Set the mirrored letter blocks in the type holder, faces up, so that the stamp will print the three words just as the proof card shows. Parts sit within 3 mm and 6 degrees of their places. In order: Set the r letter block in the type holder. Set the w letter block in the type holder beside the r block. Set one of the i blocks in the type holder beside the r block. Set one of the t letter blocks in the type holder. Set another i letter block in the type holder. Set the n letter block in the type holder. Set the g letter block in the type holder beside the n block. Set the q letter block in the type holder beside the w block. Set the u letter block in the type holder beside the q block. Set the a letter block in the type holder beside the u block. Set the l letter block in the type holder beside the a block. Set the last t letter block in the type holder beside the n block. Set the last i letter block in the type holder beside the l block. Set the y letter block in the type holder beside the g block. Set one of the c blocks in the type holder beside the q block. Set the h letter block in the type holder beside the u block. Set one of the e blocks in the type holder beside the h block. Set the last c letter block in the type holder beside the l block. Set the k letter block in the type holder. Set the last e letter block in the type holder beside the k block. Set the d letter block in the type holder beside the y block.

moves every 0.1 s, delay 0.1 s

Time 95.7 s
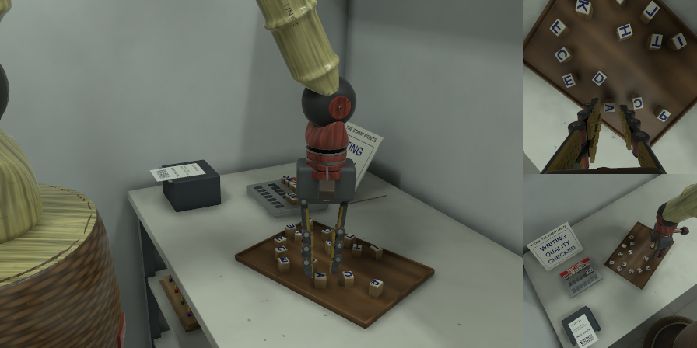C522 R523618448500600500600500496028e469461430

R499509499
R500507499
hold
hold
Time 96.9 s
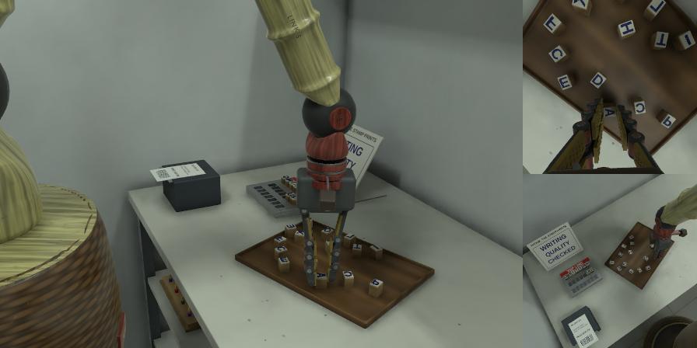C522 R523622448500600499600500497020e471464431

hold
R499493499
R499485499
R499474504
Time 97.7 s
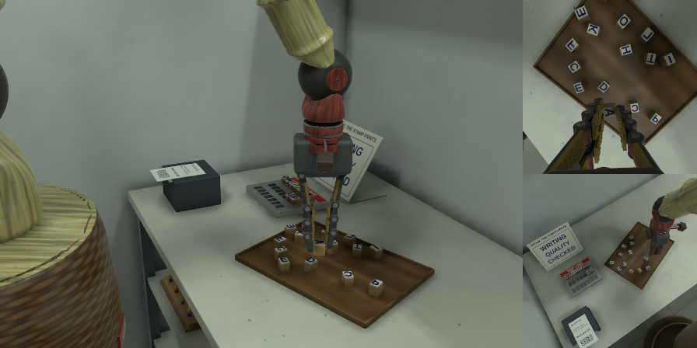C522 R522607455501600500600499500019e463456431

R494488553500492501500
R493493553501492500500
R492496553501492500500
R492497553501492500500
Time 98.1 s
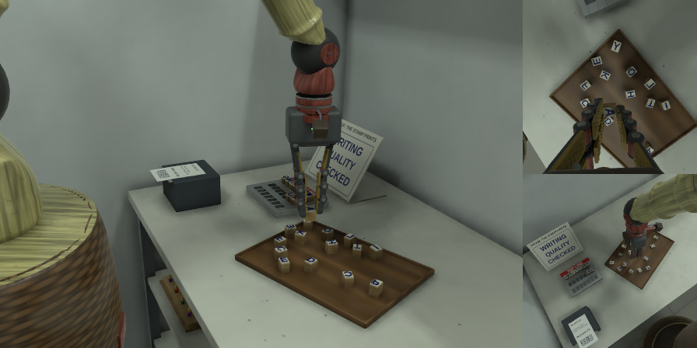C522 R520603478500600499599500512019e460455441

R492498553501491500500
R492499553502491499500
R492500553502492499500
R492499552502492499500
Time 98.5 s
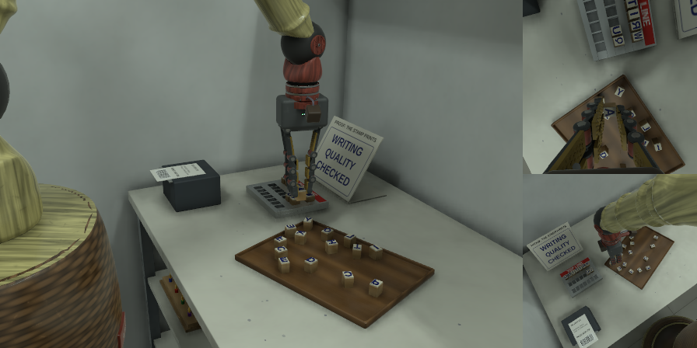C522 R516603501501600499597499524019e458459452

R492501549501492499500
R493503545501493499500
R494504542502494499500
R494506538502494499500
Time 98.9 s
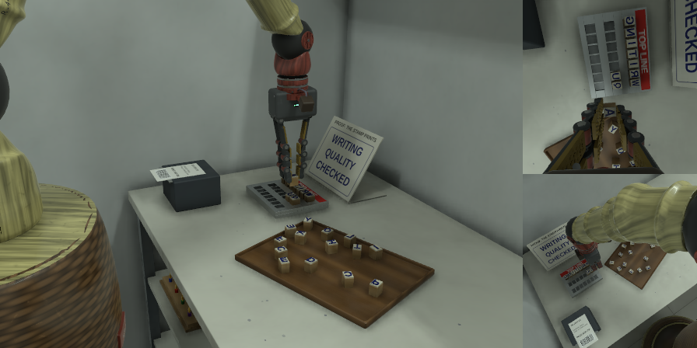C522 R514604522503600500594498534019e457464463

R494509533501495498500
R495513526501496498500
R497516517502497499500
R498516507502498499500
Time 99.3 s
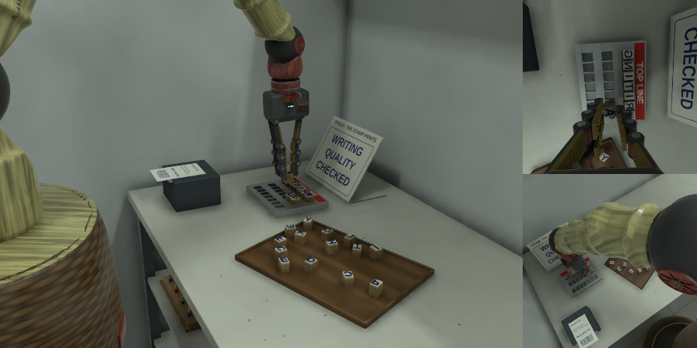C522 R512609535504600501591496541019e457471472

R499512501
R499506499
hold
R499499499
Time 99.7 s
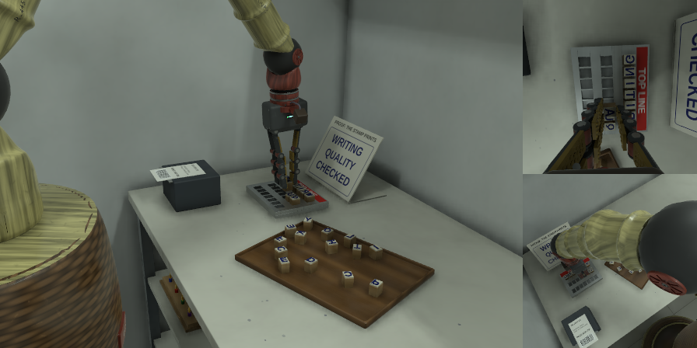C522 R511614536505600502591495542019e458474474

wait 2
R499499498
R498501498
R498503498
R499504498
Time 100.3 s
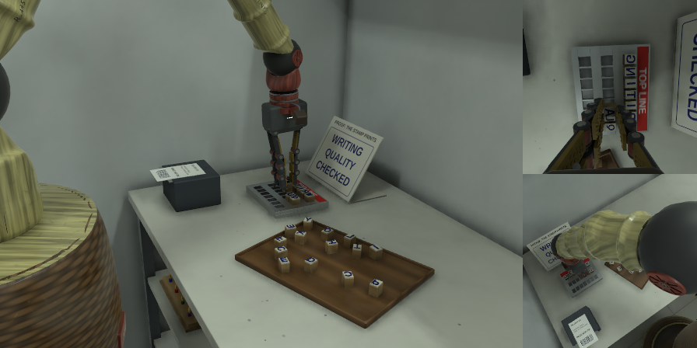C522 R511615536505600502591495542019e458475475

R499504499
R499504499
R499504499
R499503498
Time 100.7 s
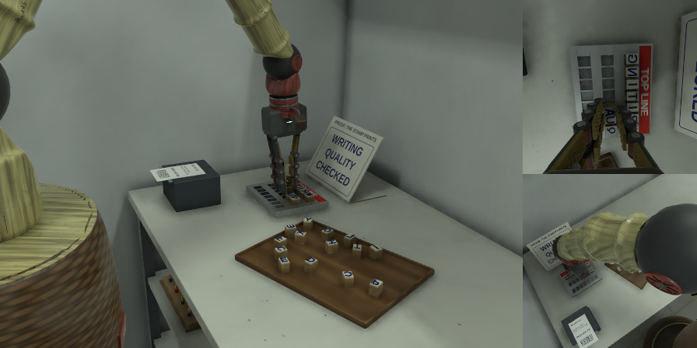C522 R511618536505600502591495542019e459476475

R499503498
R500503499499500501500
R500503499499500503500
R500502500499500504500
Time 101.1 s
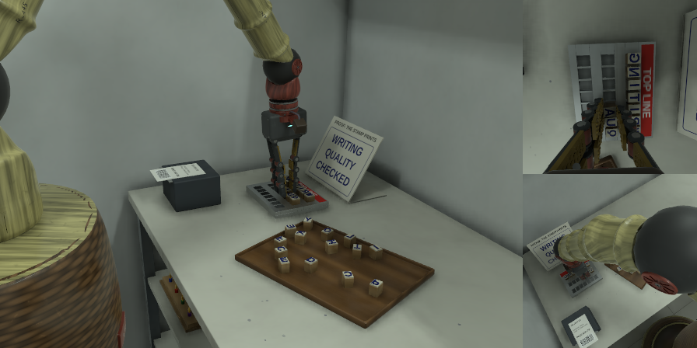C522 R511620536504600502591495542019e459478476

R500501499499500503500
R500499499
hold
hold
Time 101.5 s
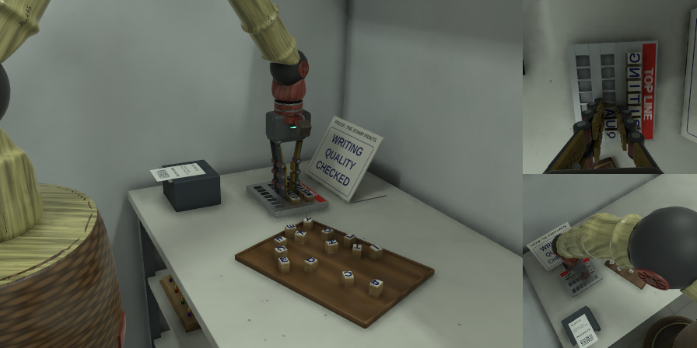C522 R512621536500600500591500542019e461480477

R499499499500500500514
R499499499500500500505
hold
hold
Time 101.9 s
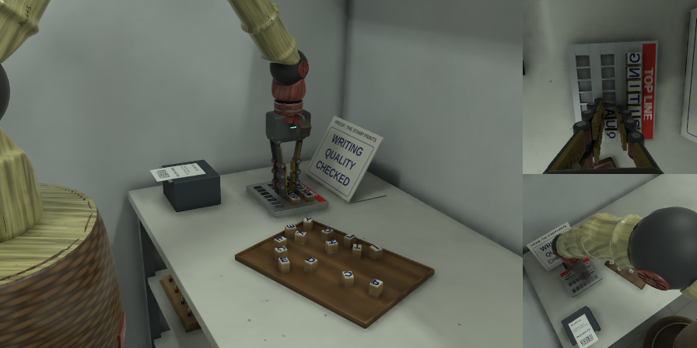C522 R512621536500600500591500542021e461480477

hold
hold
R499494499
R499486499
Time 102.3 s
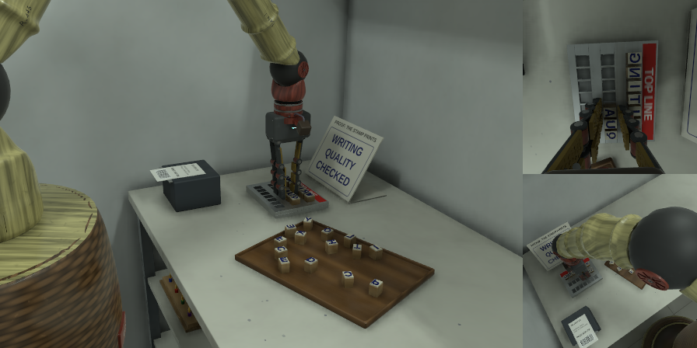C522 R512621536500600500591500542024e461480477

R502477495500500500504
R507468486500498500500
R514468474500496500500
R520476462500495500500
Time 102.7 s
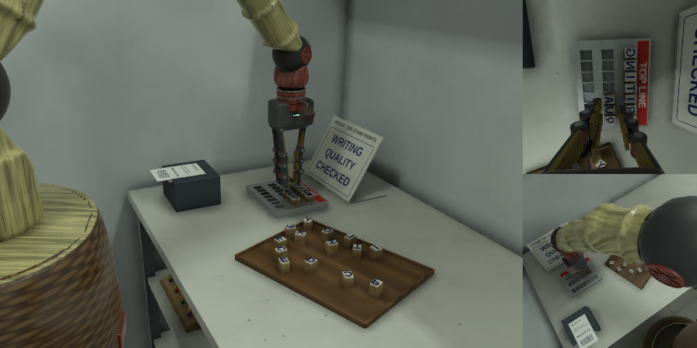C522 R514611533501600500590499544024e460475474

R524487453500494501500
R526494451500494501500
R527497451500494500500
R526498451499493499500
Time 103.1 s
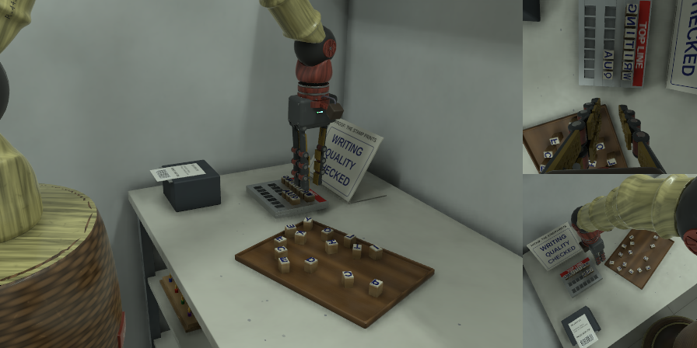C522 R524607514500600501586500551028e464468463

R525499452499493499500
R523501455499494500500
R521505459500495500500
R519509465500495500500
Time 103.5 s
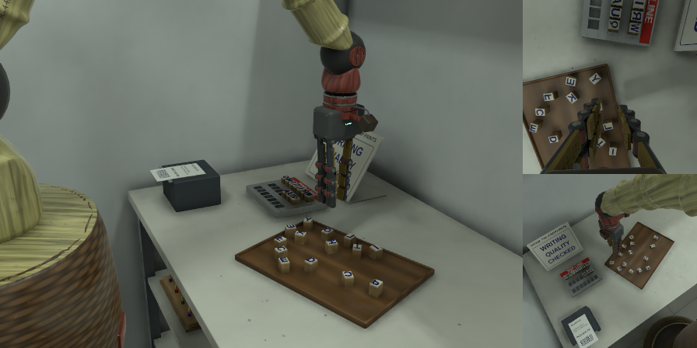C522 R535607494500600500581500559028e470467453

R514514472499496499500
R509517481499498499500
R504517489
R501513496
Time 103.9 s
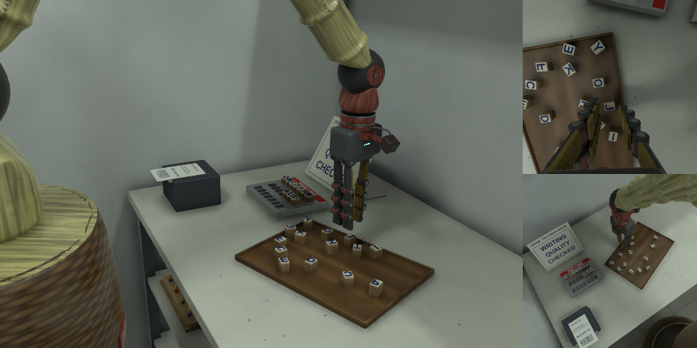C522 R541614484500600500578500562028e475470448

R499508498
hold
R499499499
hold
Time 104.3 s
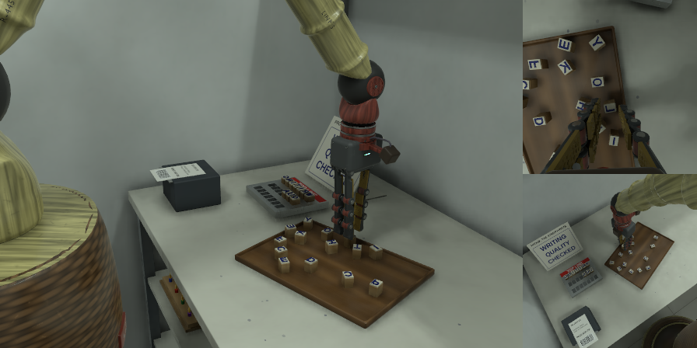C522 R541618484500600500578500562028e477473448

R499499499500499500500
hold
hold
R499500500500496500500
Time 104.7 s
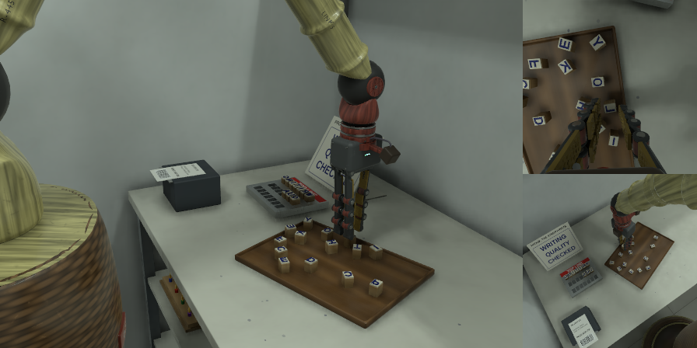C522 R541618484500600500578500563028e477473448

R499503500500493500500
R499507500500495500500
R499509500
R499506499
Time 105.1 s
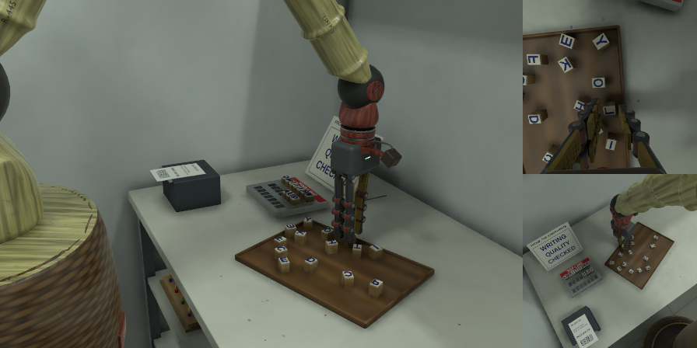C522 R541621484500600500573500568028e478475449

hold
hold
R499498499501500500481
hold
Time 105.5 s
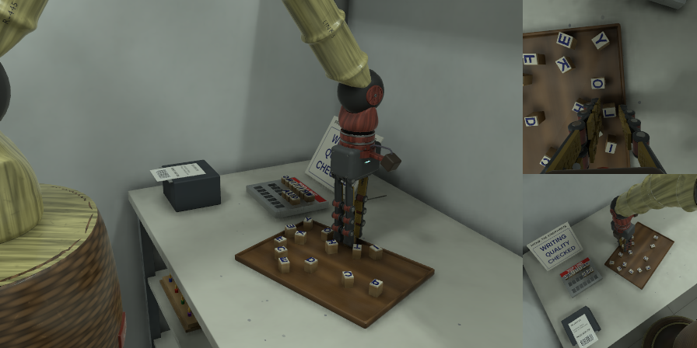C522 R541622484500600500573500568028e478476449

hold
R499498499
hold
hold
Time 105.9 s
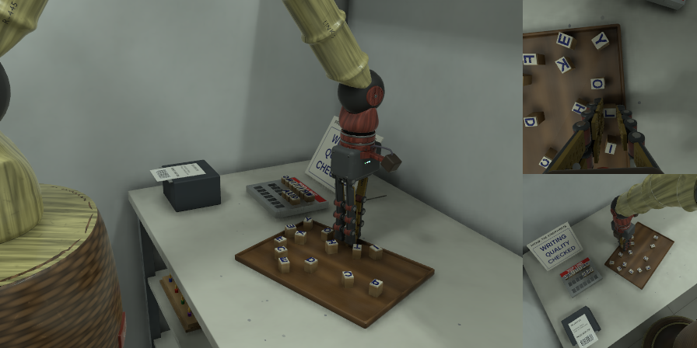C522 R541622484500600500573500568020e478476449

hold
hold
R499497499
R499490499
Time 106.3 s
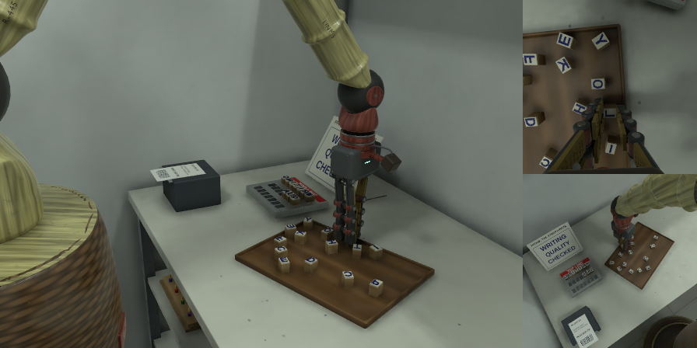C522 R541622484500600500573500568019e478476449

R499480500
R496468505
R491462513500502500500
R485466526499504500500
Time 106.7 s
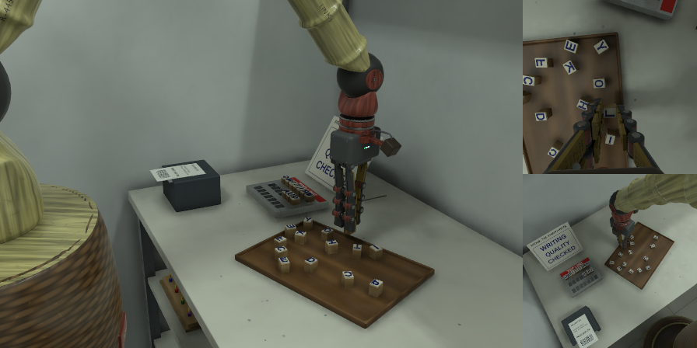C522 R540613486500600501574499568019e475471448

R479476537499506500500
R476486544500507500500
R475493545501507500500
R474496545501508500500
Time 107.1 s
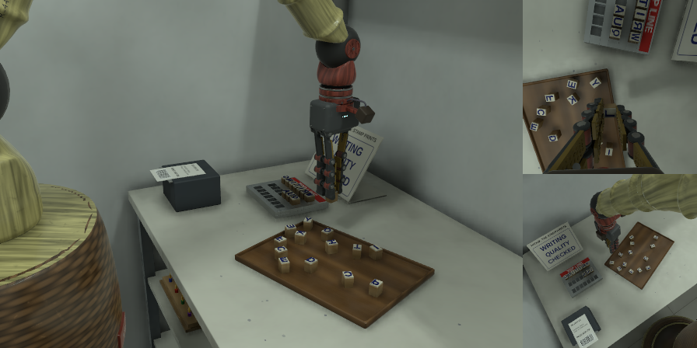C522 R531604502501600500579500561019e468466454

R473498544501508500500
R473498544501507500500
R474499543501507499500
R476501541502507499500
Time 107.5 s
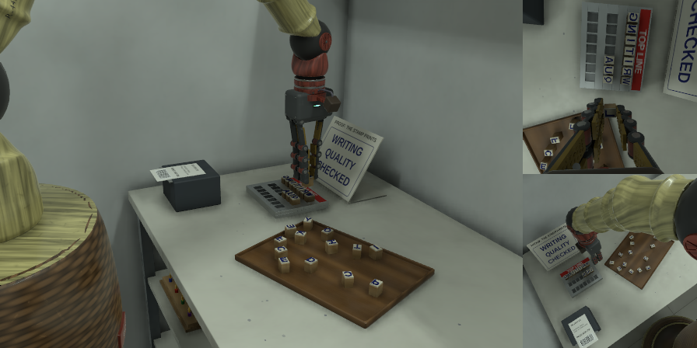C522 R521604521501600500586499552019e462467464

R478504538502506499500
R481507533502505498500
R483510526501505498500
R488513517
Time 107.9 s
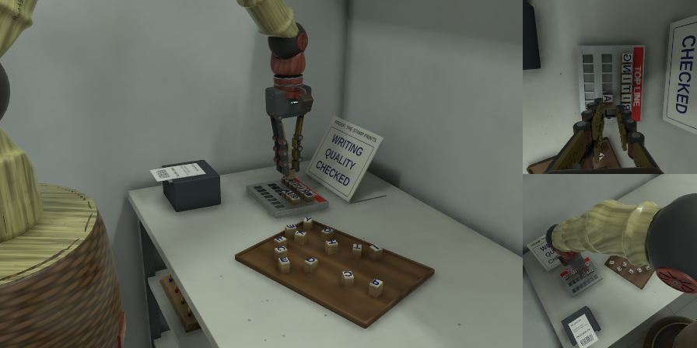C522 R512607537504600501590496544019e458471472

R492516509502502499500
R497514503
R499509500
R499503498
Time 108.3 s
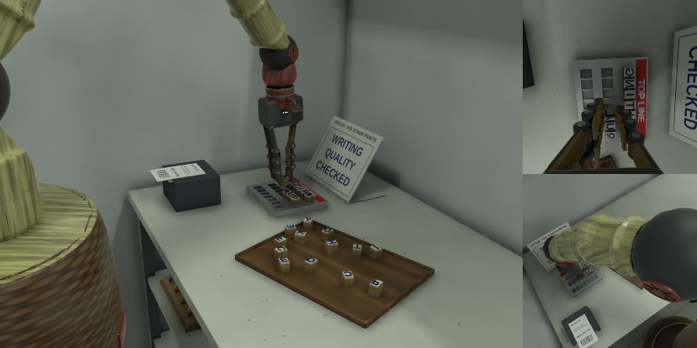C522 R509614541505600502591495541019e457475477

hold
hold
hold
hold
R499500499
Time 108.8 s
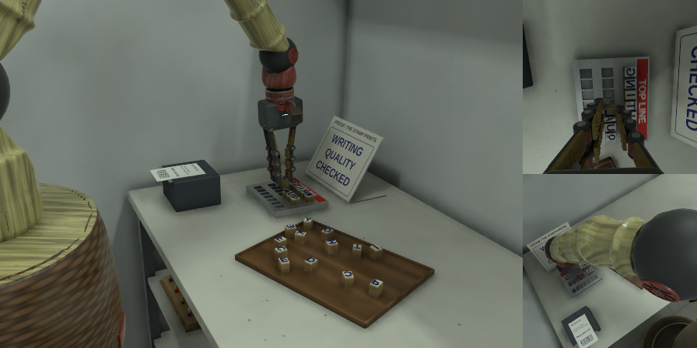C522 R509614541505600502591495541019e457476477

R499502499500499500500
R499503499
R499503499
R499503499
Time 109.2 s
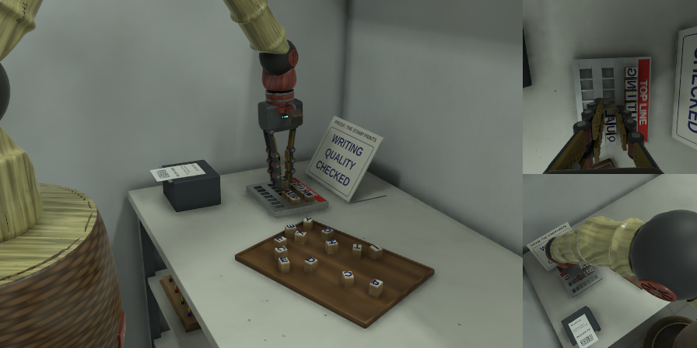C522 R509616541505600502591495542019e457477477

R499503498
R499504499
R499504499
R499504499
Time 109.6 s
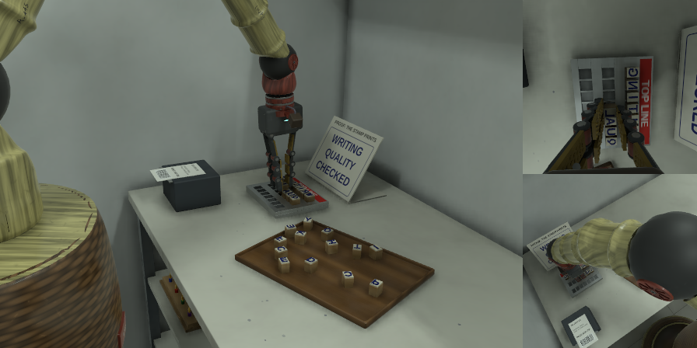C522 R509618541505600502591495542019e458478478

R500503499499500501500
R500502499499500502500
R500502499499500503500
R500500499499500503500
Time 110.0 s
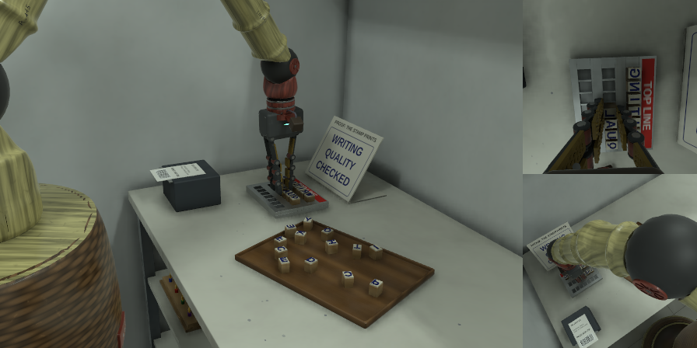C522 R509620541503600501591497542019e459480479

R500499499
hold
hold
R499499499500500500515
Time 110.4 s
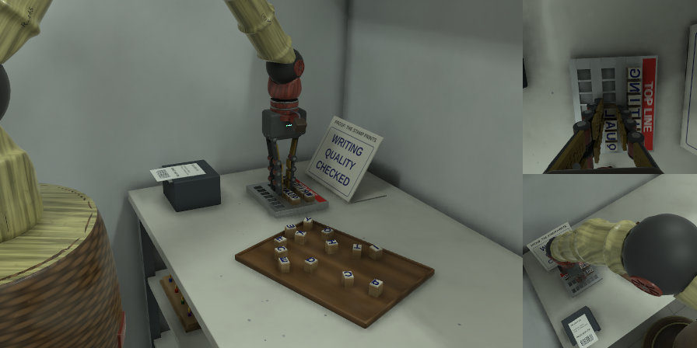C522 R509621541500600500591500542019e460482479

R499499499500500500505
hold
hold
hold
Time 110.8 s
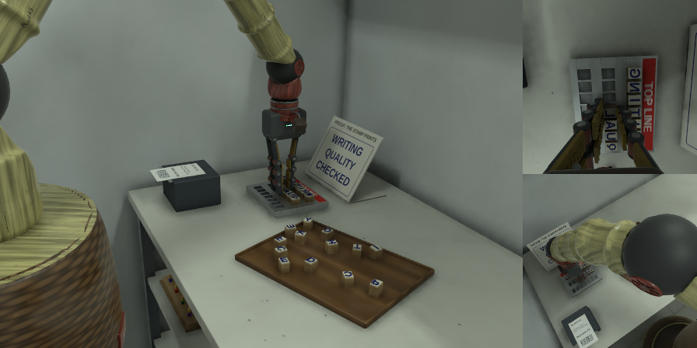C522 R509621541500600500591500542019e460482479

hold
R499493499
R499485499
R501474495500503500504
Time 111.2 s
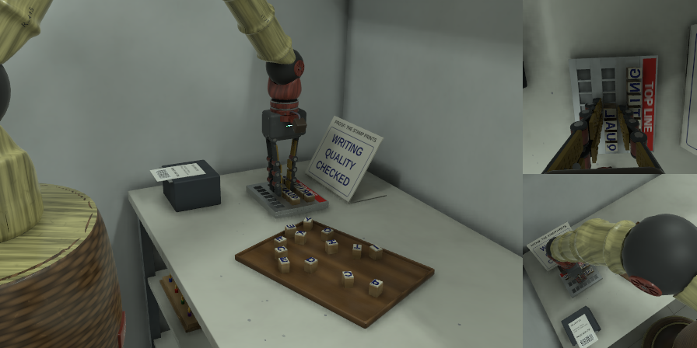C522 R509621541500600500591500542024e460481479

R505466486500511500500
R512465475500521500500
R517474463500532500500
R521484455500539500500
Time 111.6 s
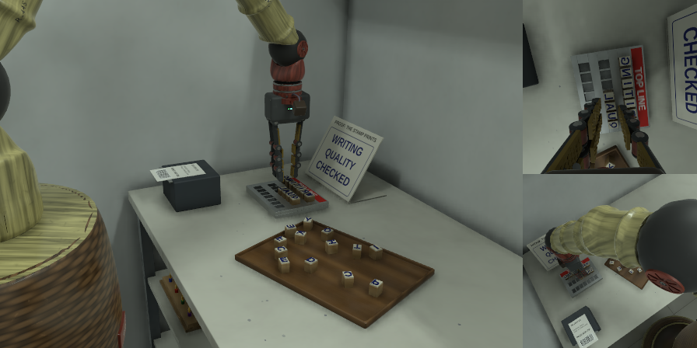C522 R512609536500600500596500527028e459473473

R522492453499541500500
R522496454499541500500
R521498454499541500500
R521498453500541500500
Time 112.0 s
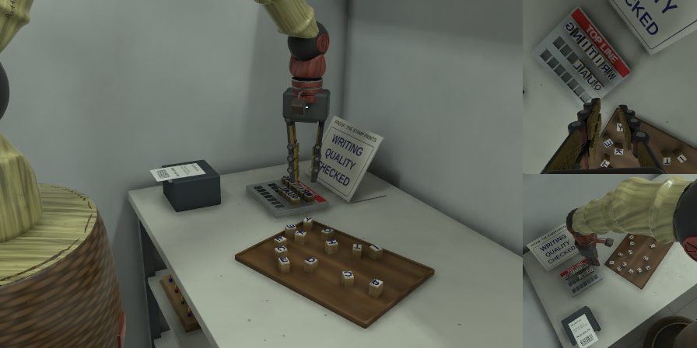C522 R521605517500600500595500470028e462467463

R521497453500541500500
R521498453499541500500
R522499453499541500500
R521501455499540499500
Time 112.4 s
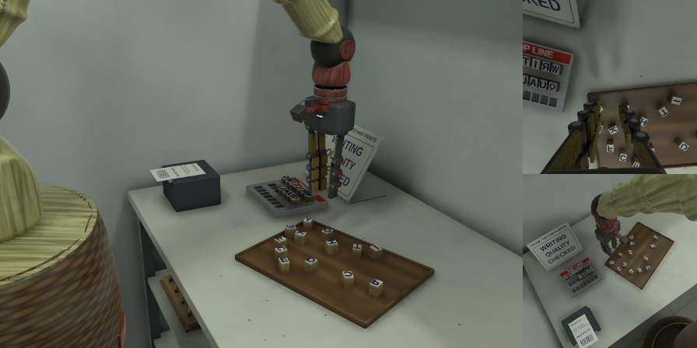C522 R531605498500600501561501421028e467465453

R520504458499537499500
R517508463499533500500
R514513469499527500500
R510517476499520499500
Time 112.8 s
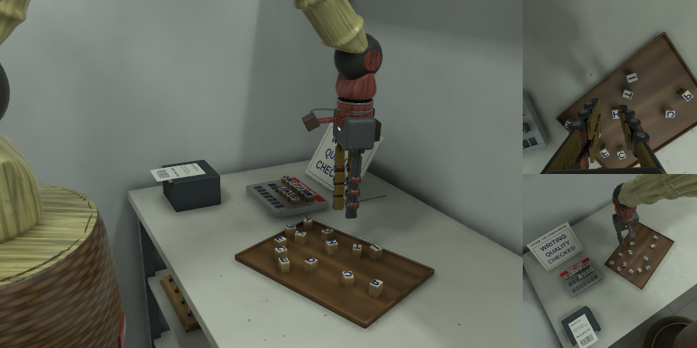C522 R540607480500600501511501401028e472466444

R506519485500513499500
R502518492500507500500
R500513496
R499508498
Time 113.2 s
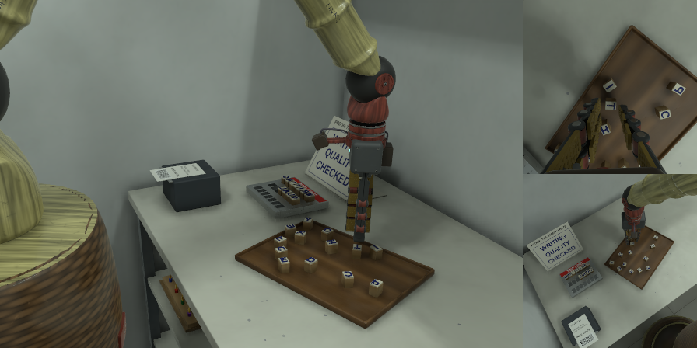C522 R543615473500600500489500401028e477470442

hold
R499498499500500499500
hold
R499498499
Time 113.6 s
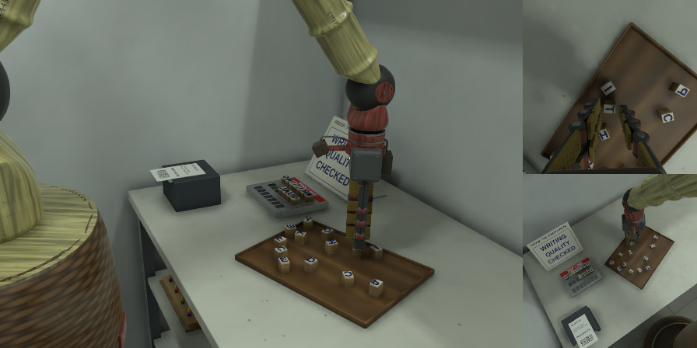C522 R543618473500600500489500401028e478472443

R499501499
R499504499
R499507499
R499508499
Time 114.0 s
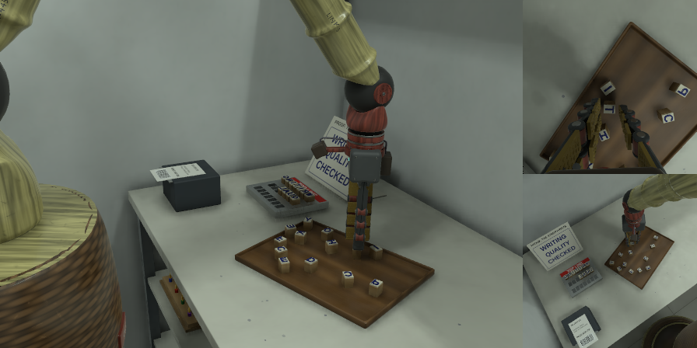C522 R543619473500600500489500401028e478472443

R499506499500499500481
R499502499
hold
hold
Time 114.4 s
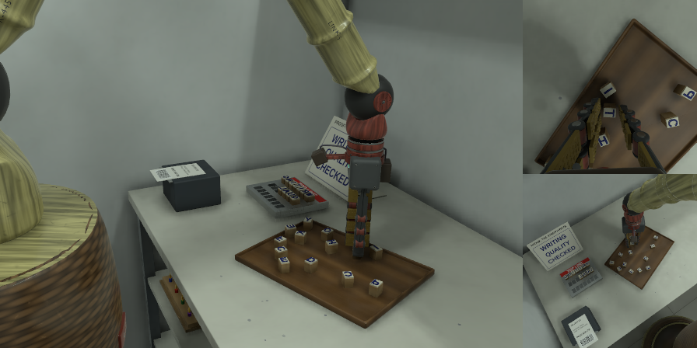C522 R543622473500600500490500401028e479474443

hold
hold
hold
hold
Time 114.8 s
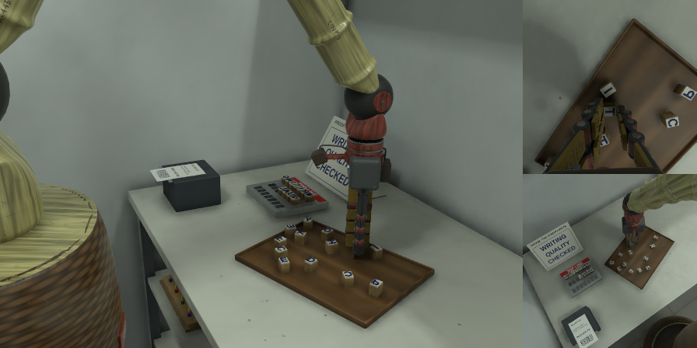C522 R543622473500600500490500401020e479474443

hold
hold
R499495499
R499487499
